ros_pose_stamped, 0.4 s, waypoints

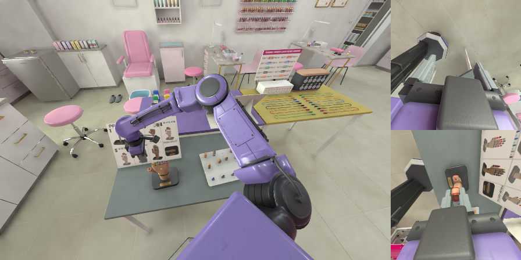R 543 -106 254, -1 0 -100, 87 -49 -1, 20. L 299 441 369, 0 0 -100, 99 12 0, 94. Head -42 45. Camera 111 -53 801, 53 -47 -71, -67 -74 0
right_pose: {position: {x: 0.5430, y: -0.1063, z: 0.2538}, orientation: {x: -0.864, y: -0.504, z: 0.005, w: 0.002}}
right_gripper: {position: 0.0198}
left_pose: {position: {x: 0.2989, y: 0.4405, z: 0.3691}, orientation: {x: -0.664, y: -0.748, z: 0.002, w: 0.000}}
left_gripper: {position: 0.0940}
head: {pan: -0.733, tilt: 0.785}

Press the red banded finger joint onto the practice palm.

right_pose: {position: {x: 0.5426, y: -0.1071, z: 0.2106}, orientation: {x: -0.864, y: -0.504, z: 0.000, w: 0.001}}
right_gripper: {position: 0.0003}
left_pose: {position: {x: 0.2986, y: 0.4394, z: 0.3696}, orientation: {x: -0.664, y: -0.748, z: 0.002, w: 0.000}}
